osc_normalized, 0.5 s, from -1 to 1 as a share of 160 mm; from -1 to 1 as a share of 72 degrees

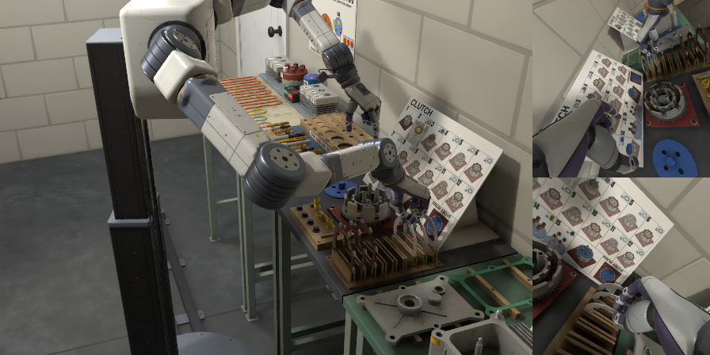R 598 -174 981, 0 -1 -100, 94 33 0, 2, tips 15 39 125, 24 56 126, 6 55 126, -10 41 66, -21 39 59. L 531 173 1062, 0 0 -100, -76 64 0, 50, tips 15 -2 125, 15 -92 126, 7 -43 74, -10 -41 66, -22 -39 59. Base. Camera 291 -1412 1746, -2 89 -46, 100 1 -2

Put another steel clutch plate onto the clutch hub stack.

[-0.002, -0.003, -0.015, 0.000, 0.000, 0.000, 1.00, 0.012, 0.098, -0.039, -0.010, -0.046, -0.014, -0.005, -0.042, -0.020, 0.000, 0.000, -0.011, 0.002, 0.000, -0.017, 0.000, 0.000, 0.000, 0.000, 0.000, 0.000, -0.05, 0.000, 0.000, 0.000, 0.000, 0.000, 0.000, 0.000, 0.000, 0.000, 0.000, 0.000, 0.000, 0.000, 0.000, 0.000, 0.000, 0.000, 0.000]
